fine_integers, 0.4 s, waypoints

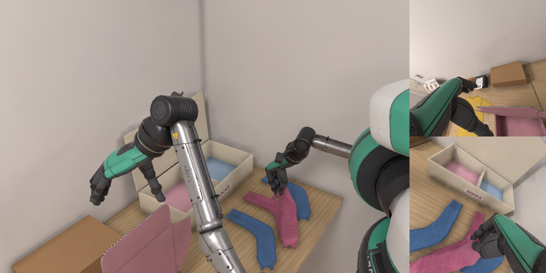R 236 -562 103, -14 17 -98, 77 -61 -21, 0, tips 15 39 124, 22 51 126, 3 51 125, -12 47 122, -28 49 109. L 548 -95 430, 0 0 -100, -100 0 0, 96, tips 15 12 123, 21 -106 124, 4 -106 125, -13 -107 122, -28 -104 102. Base. Camera 300 486 913, 14 -85 -50, -99 -15 -3
23563,-56170,10340,-26384,-12716,753,0,1475,3909,12417,2226,5145,12568,329,5100,12479,-1242,4680,12199,-2760,4874,10926,54759,-9530,43020,22207,-22207,-28,9600,1505,1198,12309,2110,-10566,12423,397,-10620,12530,-1254,-10689,12155,-2815,-10438,10221,0,0,0

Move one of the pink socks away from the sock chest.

26984,-59981,5963,-27719,-14589,-841,0,1687,5686,11678,2036,4071,12119,389,4675,12267,-1239,4751,12191,-2754,4873,10927,54814,-9543,42987,22207,-22207,-36,9600,1505,1198,12309,2110,-10566,12423,397,-10620,12530,-1254,-10689,12155,-2815,-10439,10221,5,13,1
